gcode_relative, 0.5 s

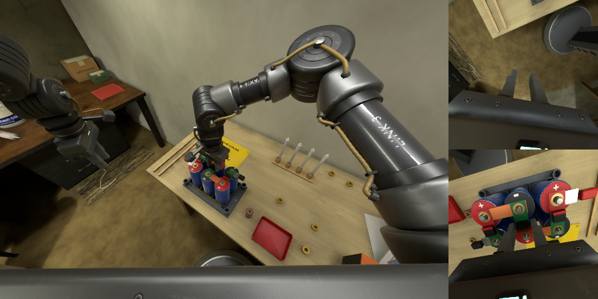R 465 39 178, 1 0 -100, 59 81 1, 32. L 405 370 303, 0 0 -100, -94 -35 0, 27. Base. Camera 128 0 676, 65 -1 -76, -1 -100 0

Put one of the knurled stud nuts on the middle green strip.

T1 G91 G1 X-28.5 Y-61.2 Z33.9 A0.4 B0.0 C-8.7 S31.5
